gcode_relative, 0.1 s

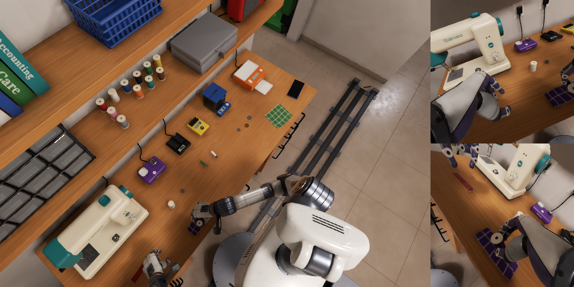R 361 17 851, -8 17 -98, 90 44 0, 23, tips 15 29 124, 24 68 126, 6 65 125, -10 42 56, -22 42 51. L 382 236 920, 0 -38 -93, -100 0 0, 18, tips 15 -24 124, 15 -70 125, 6 -44 74, -10 -40 66, -21 -39 60. Base. Camera 207 145 2098, 26 -35 -90, -78 -62 2

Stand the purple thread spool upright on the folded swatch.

T1 G91 G1 X1.3 Y-2.4 Z0.1 A3.6 B1.8 C0.1 S8.2
T2 G91 G1 X0.0 Y0.0 Z0.0 A0.0 B0.0 C0.0 S18.1
